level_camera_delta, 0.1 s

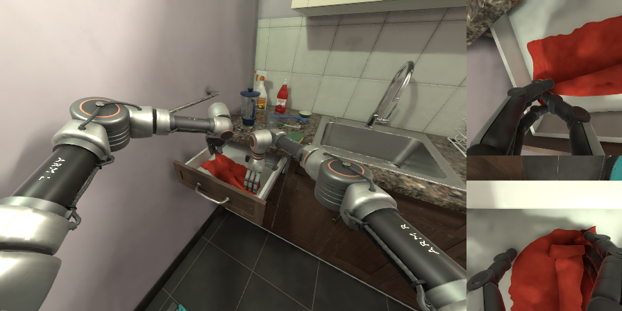R 111 559 558, 1 100 2, -45 2 -89, 106, tips 0 -55 145, 23 69 143, 0 69 143, -23 69 143. L -88 441 644, -15 93 34, 51 37 -77, 0, tips 0 5 144, 23 6 144, 0 -11 149, -23 5 144. Base. Head 9 36. Camera 621, 0 59 81, 100 0 0

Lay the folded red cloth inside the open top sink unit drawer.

R498501497500500500492t500500500i500491503m500490503r500491503 L500500500t500490495i500500500m500515494r500501500 B500500500
